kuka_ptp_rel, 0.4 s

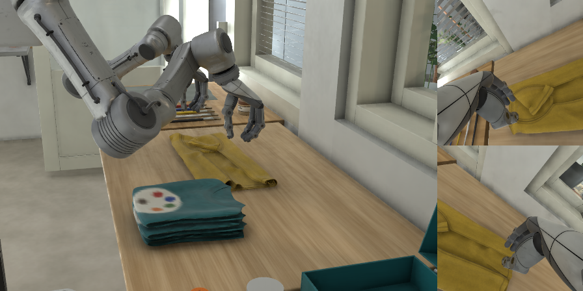R joints 25 30 -42 115 18 -93 55, 564 -155 119, -18 0 -98, 98 -1 -18, 21, tips 15 32 134, 25 69 136, 7 69 135, -11 70 131. L joints 17 15 -41 119 -3 -109 64, 505 119 121, -16 -6 -99, -93 -33 17, 24, tips 15 -31 134, 25 -71 135, 7 -71 135, -11 -71 132. Torso joints 827. Base. Camera 162 -1369 532, 26 91 -33, 96 -27 1

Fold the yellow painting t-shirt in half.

R: PTP_REL {A1 0.00, A2 1.50, A3 0.23, A4 -0.08, A5 1.56, A6 2.71, A7 -3.23}
R: GRIP(32.5)
R: SET_thumb({thumb_x -1.3, thumb_y -6.7, thumb_z -0.4})
R: SET_index({index_x 0.0, index_y 5.8, index_z 0.0})
R: SET_middle({middle_x 0.2, middle_y 6.8, middle_z 0.0})
R: SET_ring({ring_x 0.0, ring_y 6.2, ring_z 0.0})
L: PTP_REL {A1 0.05, A2 0.44, A3 -1.56, A4 1.03, A5 0.78, A6 1.32, A7 -2.31}
L: GRIP(34.3)
L: SET_thumb({thumb_x -0.8, thumb_y 6.1, thumb_z 0.0})
L: SET_index({index_x 0.1, index_y -4.6, index_z -0.7})
L: SET_middle({middle_x 0.0, middle_y -4.9, middle_z 0.0})
L: SET_ring({ring_x 0.0, ring_y -5.9, ring_z 0.0})
